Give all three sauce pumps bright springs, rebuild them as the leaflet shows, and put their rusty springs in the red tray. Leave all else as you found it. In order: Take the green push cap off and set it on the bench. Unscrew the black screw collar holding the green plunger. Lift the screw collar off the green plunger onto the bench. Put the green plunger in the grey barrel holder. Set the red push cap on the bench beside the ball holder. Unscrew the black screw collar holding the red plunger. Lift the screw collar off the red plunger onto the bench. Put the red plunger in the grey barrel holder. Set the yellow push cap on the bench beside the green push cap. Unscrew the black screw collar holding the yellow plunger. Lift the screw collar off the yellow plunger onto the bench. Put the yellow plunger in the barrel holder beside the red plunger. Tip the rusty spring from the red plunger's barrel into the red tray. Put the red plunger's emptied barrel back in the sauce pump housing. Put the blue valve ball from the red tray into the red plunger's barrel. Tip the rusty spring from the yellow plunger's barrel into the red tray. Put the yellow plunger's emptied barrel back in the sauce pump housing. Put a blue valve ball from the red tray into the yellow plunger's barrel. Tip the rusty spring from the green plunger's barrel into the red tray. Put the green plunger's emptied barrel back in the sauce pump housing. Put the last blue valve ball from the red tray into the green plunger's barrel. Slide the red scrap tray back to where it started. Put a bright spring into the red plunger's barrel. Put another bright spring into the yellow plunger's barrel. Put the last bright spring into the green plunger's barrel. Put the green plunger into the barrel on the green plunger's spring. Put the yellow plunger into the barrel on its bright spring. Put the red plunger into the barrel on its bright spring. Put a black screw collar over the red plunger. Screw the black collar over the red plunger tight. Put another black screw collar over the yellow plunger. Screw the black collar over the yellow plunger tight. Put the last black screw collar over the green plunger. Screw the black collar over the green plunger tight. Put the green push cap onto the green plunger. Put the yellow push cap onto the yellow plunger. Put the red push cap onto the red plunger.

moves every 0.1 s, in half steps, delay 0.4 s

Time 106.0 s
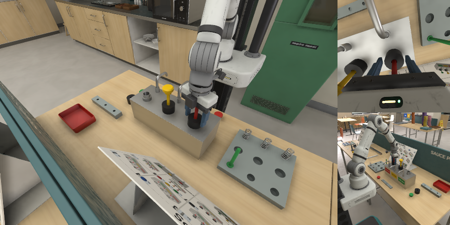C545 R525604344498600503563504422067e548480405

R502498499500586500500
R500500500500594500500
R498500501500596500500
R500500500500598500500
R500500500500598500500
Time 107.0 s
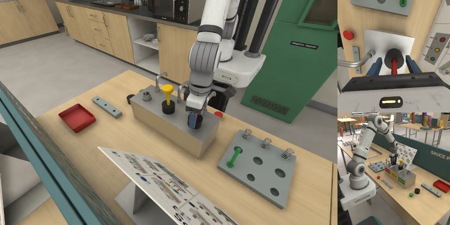C545 R524604343503600503442504419067e548480405

R501500502500598500500
R503500501500596500500
R502500499500596500500
R500500500500596500500
R500500500500598500500
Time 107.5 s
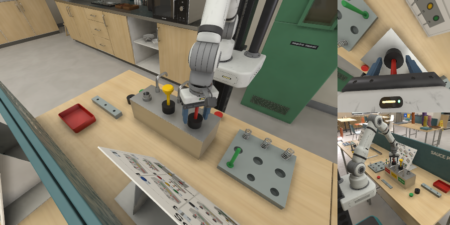C545 R524604343504600500401504487067e548480405

R500498500500598500500
R500498500500596500500
R500500500500596500500
R500500500500596500500
R498500501500596500500
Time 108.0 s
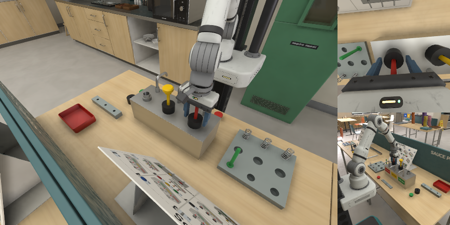C545 R523604343502600497429504571067e548480405

R498500501498598501500
R501500502498598501500
R501498502500596500500
R500498500500596500500
R500500500500594500500
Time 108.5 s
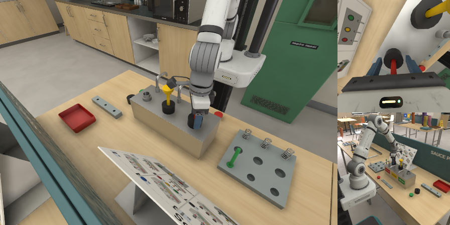C545 R523604344499600497512503599067e548480405

R500500500500576500500
R500500500500554500500
R500500500500530500500
hold
hold
